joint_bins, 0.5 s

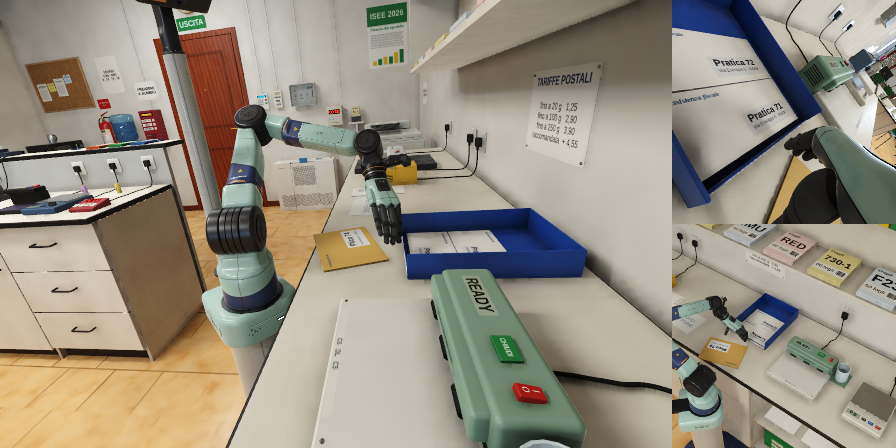R joints 39 -53 87 114 18 62 62, 215 324 43, -3 -10 -99, 93 -37 1, 96, tips 15 -12 123, 21 106 124, 4 106 125, -13 107 122, -28 104 102. Camera 758 -218 372, -76 53 -36, 60 79 -10

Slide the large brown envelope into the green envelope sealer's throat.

123 123 131 145 134 121 135 255 128 128 128 128 128 128 128 128 128 128 128 128 128 128 128
